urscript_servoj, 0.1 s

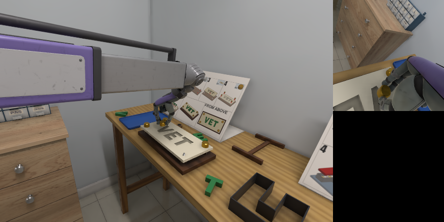R joints -10 83 256 35 -96 -110, 706 215 92, 1 1 -100, -49 87 0, 17, tips 14 29 122, 23 63 123, 6 60 122, -8 28 65, -17 31 56. Torso joints 701. Base. Camera 306 -305 391, 59 73 -36, 78 -62 2
servoj([-0.1682, 1.4521, 0.256, 0.6141, -1.6698, -1.9245])
rq_move(207)
set_thumb([0.014, 0.029, 0.122])
set_index([0.023, 0.063, 0.123])
set_middle([0.006, 0.060, 0.122])
set_ring([-0.008, 0.028, 0.065])
set_little([-0.017, 0.031, 0.056])
set_torso([0.701])
set_base([0.000, 0.000, 0.0000])

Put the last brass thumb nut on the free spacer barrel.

servoj([-0.1180, 1.4519, 0.254, 0.5622, -1.7723, -2.0677])
rq_move(248)
set_thumb([0.016, 0.042, 0.117])
set_index([0.022, 0.055, 0.121])
set_middle([0.006, 0.055, 0.120])
set_ring([-0.008, 0.028, 0.063])
set_little([-0.017, 0.031, 0.057])
